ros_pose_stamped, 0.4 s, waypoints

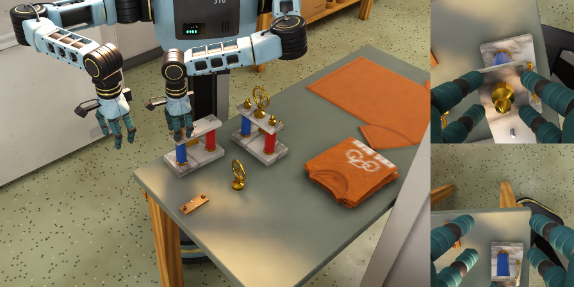R 436 -282 240, 0 0 -100, -87 -49 0, 49, tips 19 -33 131, 19 33 131, -19 32 131, -19 -32 131. L 342 -117 156, 0 1 -100, -97 -24 0, 33, tips 19 24 131, 19 -25 131, -19 -25 131, -19 25 131. Base. Camera 1320 -154 985, -73 11 -67, 15 99 0
right_pose: {position: {x: 0.4361, y: -0.2817, z: 0.2397}, orientation: {x: 0.863, y: -0.505, z: -0.001, w: 0.001}}
right_gripper: {position: 0.0495}
right_thumb: {thumb_x: 0.0188, thumb_y: -0.0331, thumb_z: 0.1314}
right_index: {index_x: 0.0186, index_y: 0.0326, index_z: 0.1314}
right_middle: {middle_x: -0.0186, middle_y: 0.0325, middle_z: 0.1312}
right_ring: {ring_x: -0.0186, ring_y: -0.0324, ring_z: 0.1310}
left_pose: {position: {x: 0.3423, y: -0.1173, z: 0.1562}, orientation: {x: -0.787, y: 0.618, z: 0.002, w: 0.002}}
left_gripper: {position: 0.0327}
left_thumb: {thumb_x: 0.0187, thumb_y: 0.0241, thumb_z: 0.1311}
left_index: {index_x: 0.0186, index_y: -0.0248, index_z: 0.1309}
left_middle: {middle_x: -0.0186, middle_y: -0.0248, middle_z: 0.1313}
left_ring: {ring_x: -0.0186, ring_y: 0.0245, ring_z: 0.1309}
base: {forward: 0.0000, left: 0.0000, turn_left: 0.000}

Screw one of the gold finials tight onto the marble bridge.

right_pose: {position: {x: 0.4368, y: -0.2819, z: 0.2397}, orientation: {x: 0.863, y: -0.505, z: -0.001, w: 0.001}}
right_gripper: {position: 0.0499}
right_thumb: {thumb_x: 0.0188, thumb_y: -0.0323, thumb_z: 0.1314}
right_index: {index_x: 0.0186, index_y: 0.0324, index_z: 0.1315}
right_middle: {middle_x: -0.0186, middle_y: 0.0321, middle_z: 0.1312}
right_ring: {ring_x: -0.0186, ring_y: -0.0322, ring_z: 0.1311}
left_pose: {position: {x: 0.3418, y: -0.1169, z: 0.1561}, orientation: {x: -0.989, y: 0.151, z: 0.002, w: 0.002}}
left_gripper: {position: 0.0326}
left_thumb: {thumb_x: 0.0187, thumb_y: 0.0240, thumb_z: 0.1313}
left_index: {index_x: 0.0186, index_y: -0.0240, index_z: 0.1307}
left_middle: {middle_x: -0.0186, middle_y: -0.0239, middle_z: 0.1312}
left_ring: {ring_x: -0.0186, ring_y: 0.0245, ring_z: 0.1317}
base: {forward: -0.0002, left: 0.0000, turn_left: 0.000}
